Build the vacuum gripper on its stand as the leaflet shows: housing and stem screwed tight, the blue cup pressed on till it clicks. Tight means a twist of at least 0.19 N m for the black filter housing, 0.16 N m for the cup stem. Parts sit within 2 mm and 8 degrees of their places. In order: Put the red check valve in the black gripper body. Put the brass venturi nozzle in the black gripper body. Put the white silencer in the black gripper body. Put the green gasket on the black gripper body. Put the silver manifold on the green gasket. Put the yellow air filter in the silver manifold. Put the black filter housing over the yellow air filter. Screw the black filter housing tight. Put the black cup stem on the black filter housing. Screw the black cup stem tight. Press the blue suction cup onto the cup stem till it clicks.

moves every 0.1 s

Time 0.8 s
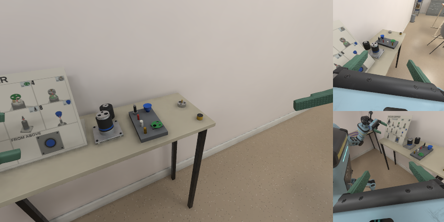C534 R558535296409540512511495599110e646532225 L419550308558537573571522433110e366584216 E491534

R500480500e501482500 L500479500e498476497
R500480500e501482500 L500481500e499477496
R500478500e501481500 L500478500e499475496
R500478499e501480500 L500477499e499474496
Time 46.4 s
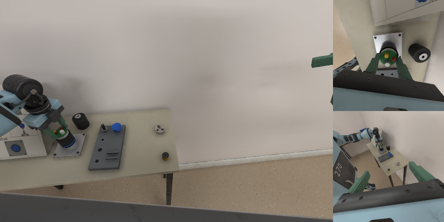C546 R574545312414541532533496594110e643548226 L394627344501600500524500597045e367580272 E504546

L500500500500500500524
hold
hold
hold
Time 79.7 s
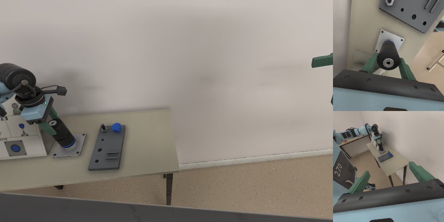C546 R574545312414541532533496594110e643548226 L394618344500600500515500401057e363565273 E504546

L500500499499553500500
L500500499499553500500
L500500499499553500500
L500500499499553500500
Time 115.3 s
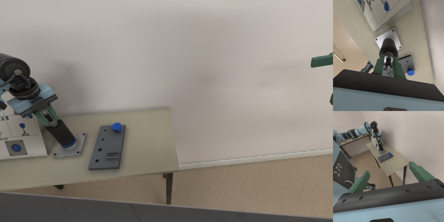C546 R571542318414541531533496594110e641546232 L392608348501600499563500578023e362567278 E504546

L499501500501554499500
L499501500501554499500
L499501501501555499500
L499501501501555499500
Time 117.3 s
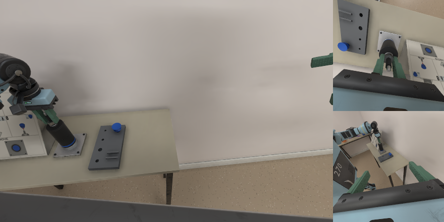C546 R571542318414541531533496594110e641546232 L391609348500600500400500501023e361563278 E504546

L499501500500532499500
hold
hold
L499501500500500499500
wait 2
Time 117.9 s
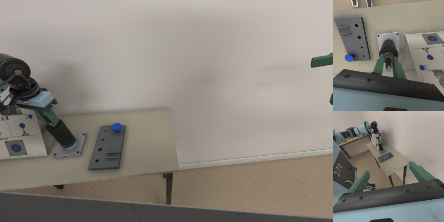C546 R571542318414541531533496594110e641546232 L391609348501600499402501521023e361562278 E504546

L499501500500499499514
L499501500500499499513
hold
L500499500500500500500
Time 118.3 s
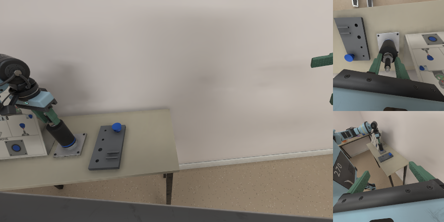C546 R571542318414541531533496594110e642546232 L391609348502600499402502520036e361562278 E504546

L501499500500496500500
L501500500500478500500
L500501500499458500500
L500500500499448501500
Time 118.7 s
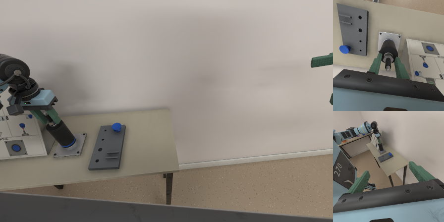C546 R571542318414541531533496594110e641546232 L391609348502600499401502488036e361563278 E504546

L500500500499446501500
L500500500500446501500
L500500500500446500500
L500500500500446500500
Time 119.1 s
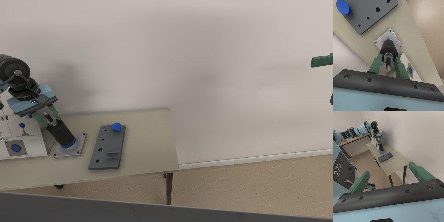C546 R571542318414541531533496594110e641546232 L391609348501600500439500420036e361564278 E504546

L500500500499445500500
L501500500499446500500
L500500500499446501500
L500501500499446501500
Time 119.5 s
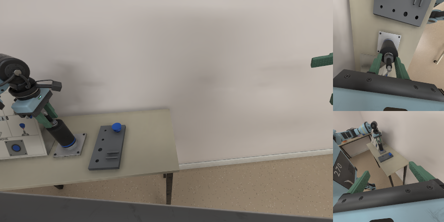C546 R571542318414541531533496594110e641546232 L391609348501600499516499401036e362565278 E504546

L500500500499446500500
L500500500500446500500e499498499
L500500500500446501500
L500500500499446501500
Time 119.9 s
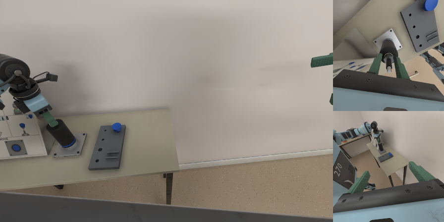C546 R571542318414541531533496594110e641546232 L391609348501600500582499443036e361565278 E504546

L500500500499446500500
L500500500499445500500
L500500500499445501500
L500500500499446501500
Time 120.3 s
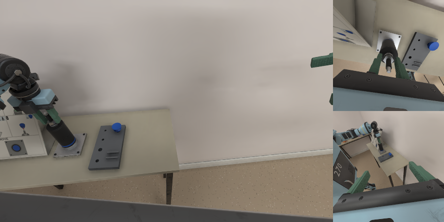C546 R571542318414541531533496594110e641546232 L391609348502600499598499520036e362566278 E504546

L500500500500446501500
L500500500500446501500
L500500500499446500500
L500500500499446500500
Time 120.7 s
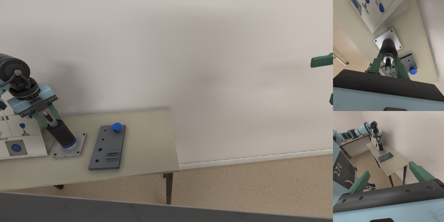C546 R571542318414541531533496594110e641546232 L391609348501600500554500584036e362567278 E504546

L500501500499446500500
L500500500499446501500
L500500500499449501500
L500500500500468500500
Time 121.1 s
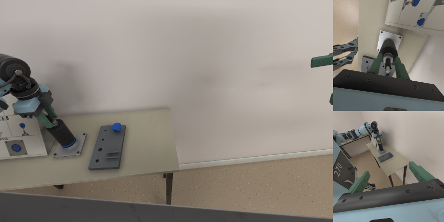C546 R571542318414541531533496594110e641546232 L391609348501600499478501598036e363569278 E504546

L500500500500489500500
hold
L500500500500500500500
hold
L500500500500500500464
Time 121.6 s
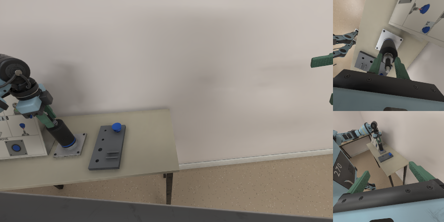C546 R571542318414541531533496594110e641546232 L391609348501600500468501595036e363569278 E504546

hold
hold
hold
L500500501500504500500
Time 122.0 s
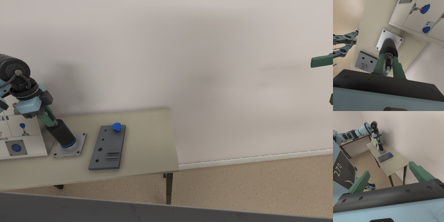C546 R571542318414541531533496594110e641546232 L391609348501600499468501595023e363569278 E504546

L500500501500522500500
L500500501501542500500
L500500501501552499500
L500500501501555499500
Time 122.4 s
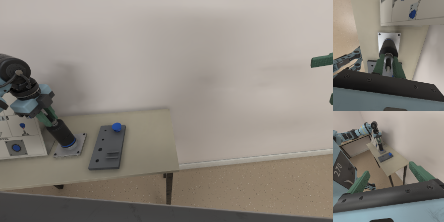C546 R571542318414541531533496594110e641546232 L391609348501600499519501598023e363568278 E504546

L500500500501554499500
L500500500501554499500
L500500500501554499500
L500500500501554499500
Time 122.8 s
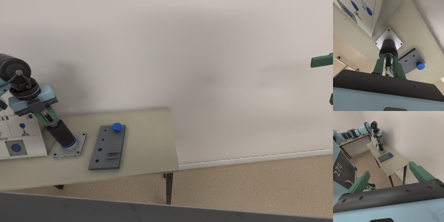C546 R571542318414541531533496594110e641546232 L391609348501600499584500554023e362567278 E504546

L500500500501554498500
L500500500501554498500
L500500500501554499500
L500500500501554499500
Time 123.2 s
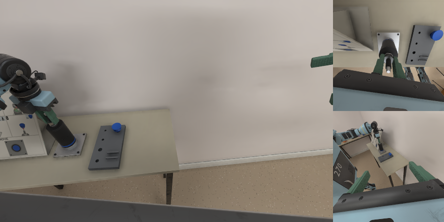C546 R571542318414541531533496594110e641546232 L391609348500600499597499477023e362566278 E504546

L499500500501554498500
L499500500501554498500
L499500500501554499500
L499500500500554499500
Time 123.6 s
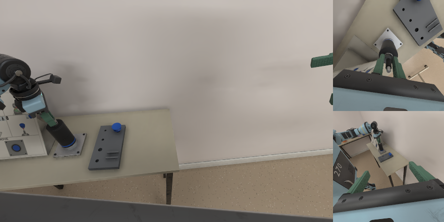C546 R571542318414541531533496594110e641546232 L391609348501600499551499414023e361565278 E504546

L499500500500554499500
L499500500501554499500
L499500500501554499500
L499500500501554499500
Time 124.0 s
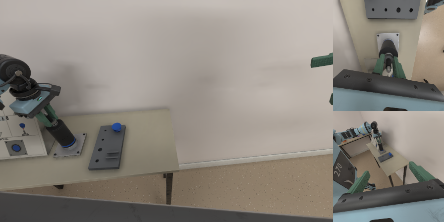C546 R571542318414541531533496594110e641546232 L392609348501600499474500404023e361564278 E504546

L499500501501554499500
L499500501501554499500
L499500501501554499500
L499500501501554499500
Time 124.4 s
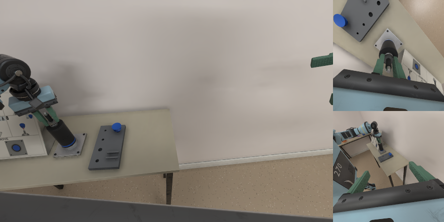C546 R571542318414541531533496594110e641546232 L391609348501600499412500452023e361563278 E504546

L499501501501554499500
L499500501501551499500
L499500501501532499500
hold
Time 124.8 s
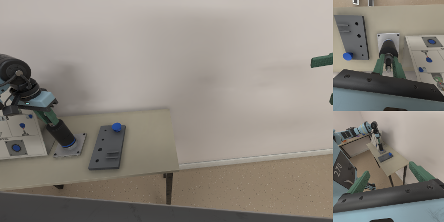C546 R571542318414541531533496594110e641546232 L391609348501600499402501517023e361563278 E504546

hold
L499500501500500499500
hold
hold
L500500500500500500500
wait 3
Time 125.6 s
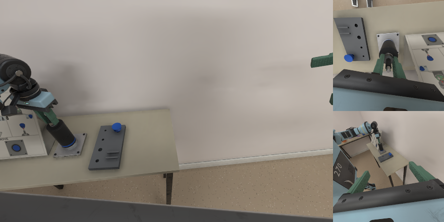C546 R571542318414541531533496594110e641546232 L392609348501600499402501520023e361563278 E504546

L500500500500500500514
L500500500500500500513
hold
hold
L500500500500498500500
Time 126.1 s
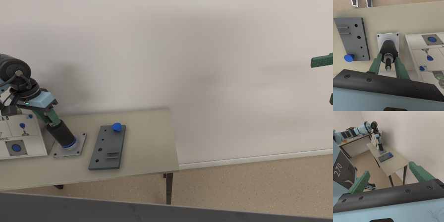C546 R571542318414541531533496594110e641546232 L392609348501600499402501520036e361563278 E504546

L500500501500481499500
L500500501500460500500
L500501500500449500500
L500500500500446500500
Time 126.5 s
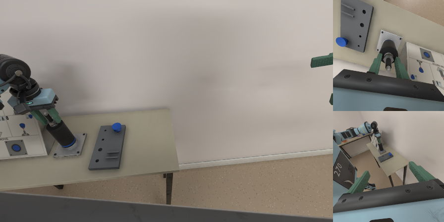C546 R571542318414541531533496594110e641546232 L392609348501600500404501471036e361563278 E504546

L500500500499446500500
L500500500499446501500
L500500500499446501500
L500500500500446500500
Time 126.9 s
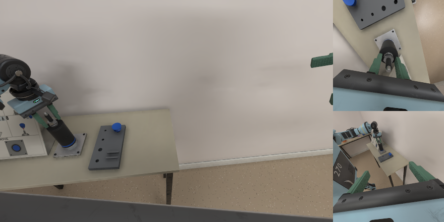C546 R571542318414541531533496594110e641546232 L391609348501600499454500411036e361564278 E504546

L500500500500446500500
L500500500499446500500
L500500500499446500500
L500500500499445501500
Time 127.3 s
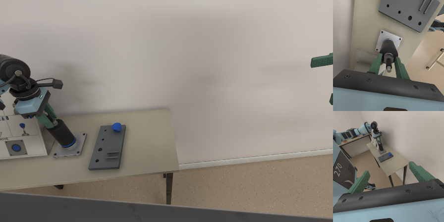C546 R571542318414541531533496594110e641546232 L391609348502600499532499405036e362565278 E504546

L500500500499445501500
L500500500499446501500
L500500500500446501500
L500500500500446500500
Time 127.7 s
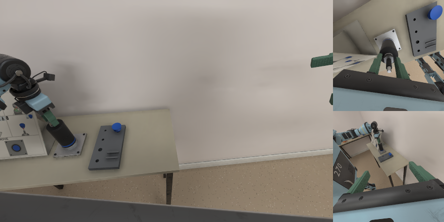C546 R571542318414541531533496594110e641546232 L391609348501600499591499458036e362566278 E504546

L500500500500446500500
L500500500499446500500
L501500500499446501500
L500500500499446501500
